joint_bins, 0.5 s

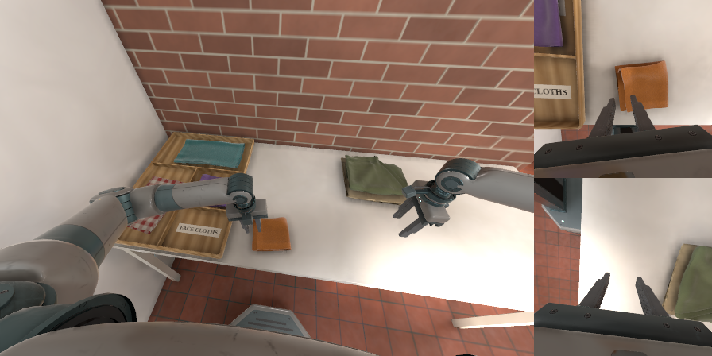R joints 85 67 -109 114 78 -69 -41, 497 -409 960, 0 0 -100, 100 0 0, 60. L joints 46 34 -75 120 54 -93 91, 445 106 887, 2 -8 -100, 20 -98 8, 35. Torso joints 857. Base. Head 8 50. Camera 132 8 1578, 63 9 -77, 14 -99 0

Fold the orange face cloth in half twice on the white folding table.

128 128 128 128 128 128 128 120 126 127 127 126 125 131 127 77 128 128 128 128 128 128
